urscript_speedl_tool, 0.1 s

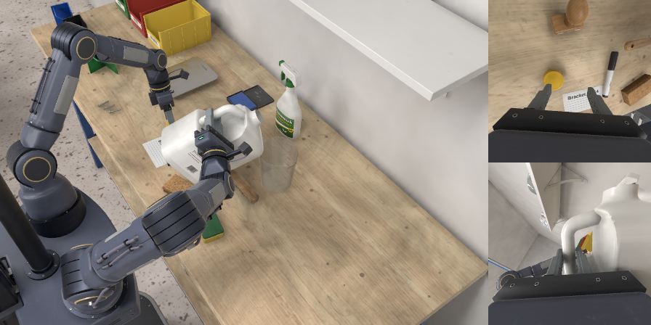R -96 896 954, -7 -12 99, 54 83 14, 24. L -269 1153 1209, 15 96 -24, 31 -28 -91, 70. Camera 1218, -1 75 66, 100 1 0

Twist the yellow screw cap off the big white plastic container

speedl(in_tool([0.060, 0.025, 0.113, -0.22, 0.21, 0.58]), a=5) # right
rq_move(255) # right
speedl(in_tool([0.012, 0.038, -0.011, -0.46, 0.24, -0.48]), a=5) # left
rq_move(92) # left
